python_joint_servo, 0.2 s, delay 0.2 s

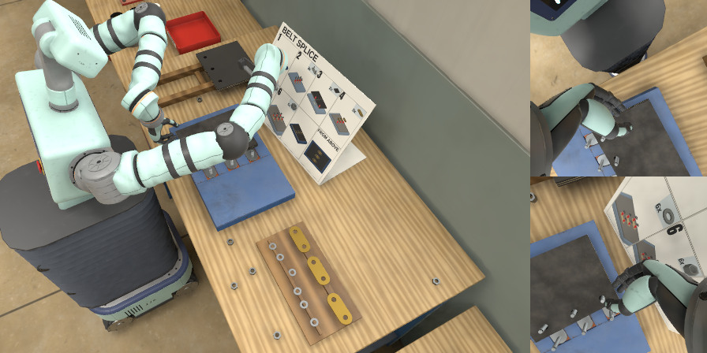R joints 108 45 -79 67 154 -130 77, 546 -141 958, -73 -22 -65, 62 18 -76, 22, tips 13 22 104, 18 56 105, 4 57 105. L joints 125 17 -73 114 135 -112 -4, 321 -69 959, 73 22 -64, 62 18 77, 22, tips 13 -22 104, 18 -57 106, 4 -57 105. Torso joints 155. Base. Camera 167 -882 1887, 28 48 -83, 87 -50 0
right.servo_j([1.887, 0.781, -1.371, 1.166, 2.681, -2.269, 1.338])
right.gripper.move(0.022)
right.move_thumb(0.013, 0.022, 0.104)
right.move_index(0.018, 0.056, 0.105)
right.move_middle(0.004, 0.057, 0.105)
left.servo_j([2.174, 0.303, -1.276, 1.990, 2.358, -1.952, -0.068])
left.gripper.move(0.022)
left.move_thumb(0.013, -0.022, 0.104)
left.move_index(0.018, -0.057, 0.106)
left.move_middle(0.004, -0.057, 0.105)
torso.move(0.155)
base.move(0.000, 0.000, 0.000)

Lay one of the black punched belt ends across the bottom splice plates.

right.servo_j([1.900, 0.785, -1.377, 1.165, 2.701, -2.280, 1.345])
right.move_thumb(0.012, 0.023, 0.104)
right.move_index(0.018, 0.056, 0.106)
left.servo_j([2.189, 0.310, -1.268, 1.983, 2.379, -1.956, -0.073])
left.move_thumb(0.012, -0.023, 0.104)
